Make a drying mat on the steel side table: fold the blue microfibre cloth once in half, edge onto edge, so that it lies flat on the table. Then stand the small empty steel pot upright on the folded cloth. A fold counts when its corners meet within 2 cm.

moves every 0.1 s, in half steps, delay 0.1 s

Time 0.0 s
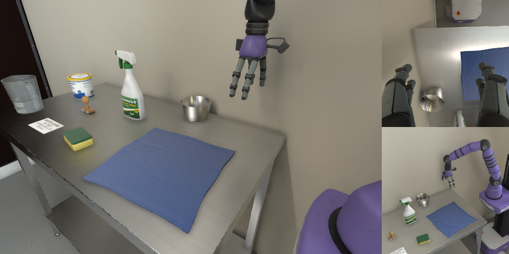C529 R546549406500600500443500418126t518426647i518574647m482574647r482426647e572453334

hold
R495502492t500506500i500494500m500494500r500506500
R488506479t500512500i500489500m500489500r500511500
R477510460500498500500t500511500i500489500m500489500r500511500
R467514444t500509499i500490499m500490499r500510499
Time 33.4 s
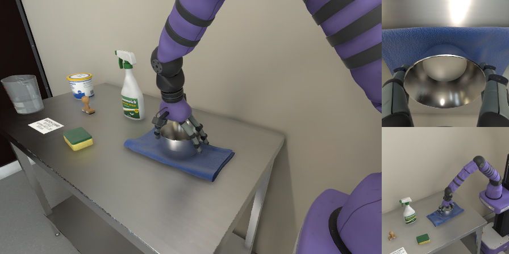C529 R494586390510598518413500549126t519417642i518581643m482582642r482416642e530470333

Rt500500499i500502498m500501498r500498498
Rt500504502i500498501m500498501r500501501
Rr500503501
R500496500i500498501r500502501
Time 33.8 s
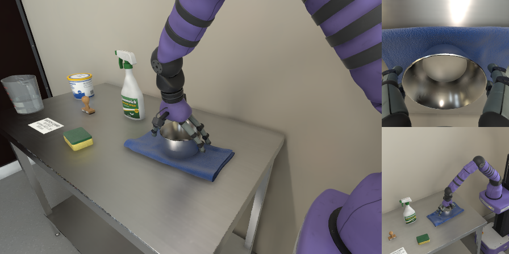C529 R494586390510598518413500549126t518414639i518586639m482586639r482413639e530470333

R500484500t500501501
R500468498
R498448494
R499432490
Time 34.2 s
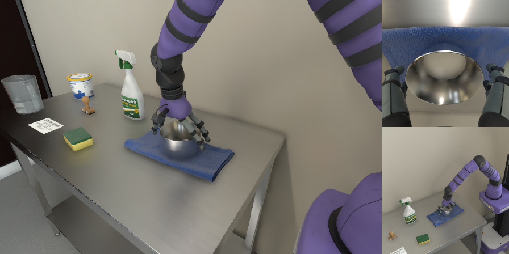C529 R494581389510598518413500549126t518415640i518585640m482585640r482415640e533467331

R505422486
R511418481
R518424476
R524434476
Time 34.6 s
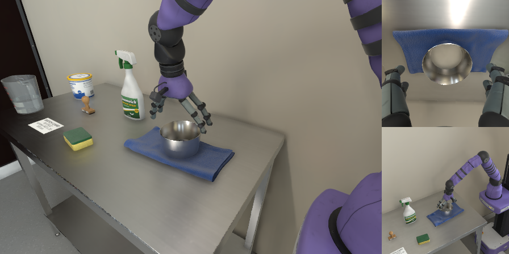C529 R495564386510598518413500549126t518415640i518585640m482585640r482415640e543459325

R520450480
R515468487
R507484493
hold
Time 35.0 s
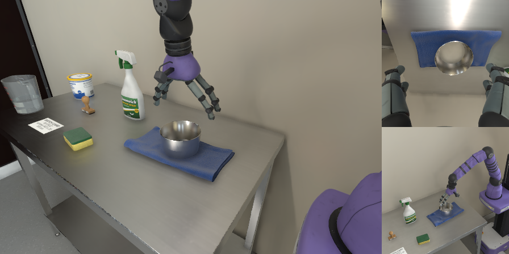C529 R499554382510598518413500549126t518415640i518585640m482585640r482415640e549456321

hold
hold
hold
hold
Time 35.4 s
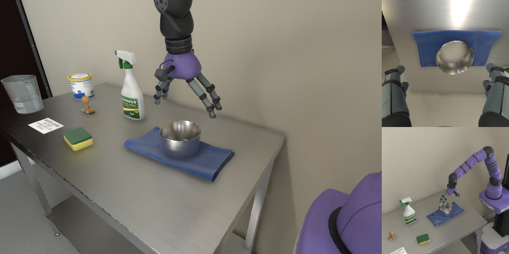C529 R499554382510598518413500549126t518415640i518585640m482585640r482415640e549456321

hold
hold
hold
hold
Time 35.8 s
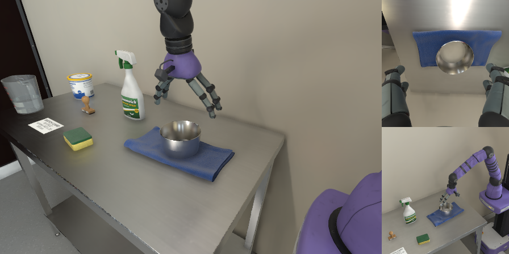C529 R499554382510598518413500549126t518415640i518585640m482585640r482415640e548456321

hold
hold
hold
hold
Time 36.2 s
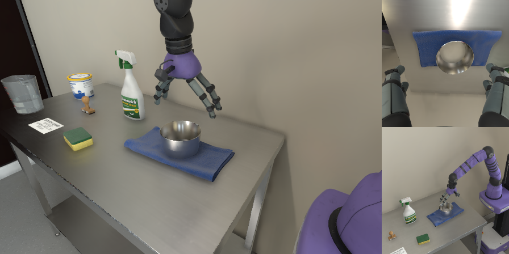C529 R499554382510598518413500549126t518415640i518585640m482585640r482415640e548456321

done
